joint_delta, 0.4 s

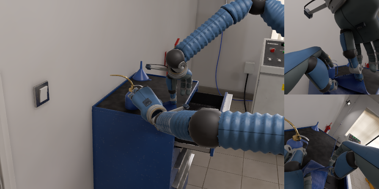R joints 127 13 30 89 104 85 -38, 712 -364 251, 0 -14 -99, 1 -99 14, 37, tips 27 63 197, 38 87 196, 7 164 199, -22 164 194. L joints 85 1 65 64 -54 23 7, 829 -322 223, 21 -80 -56, -75 23 -61, 65, tips 26 -29 198, 37 -120 200, 7 -121 199, -22 -121 194. Torso joints 330. Camera 411 1042 840, 30 -88 -37, -94 -33 4

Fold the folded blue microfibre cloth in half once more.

R500498502497502502499485t501504498i500495498m500500500 L500500499500504502497501t500500500i500500500r500501500
